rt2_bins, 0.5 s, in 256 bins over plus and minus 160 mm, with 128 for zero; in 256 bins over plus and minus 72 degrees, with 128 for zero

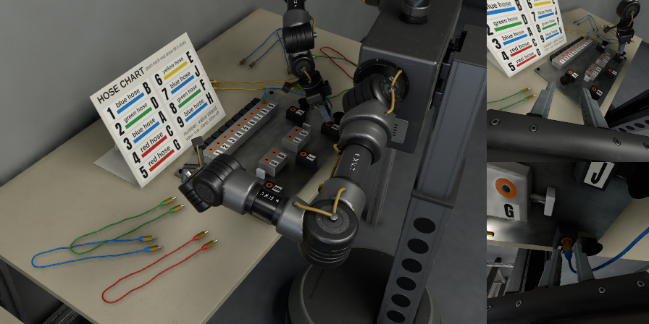R 254 -97 81, -43 -14 -89, 32 -95 -1, 21. L 385 436 250, 30 -81 -50, -94 -34 0, 40. Base. Camera -110 1389 1232, 30 -68 -67, -91 -41 1

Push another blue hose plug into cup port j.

0 133 130 142 128 129 128 205 128 128 128 128 128 128 161 128 128 128
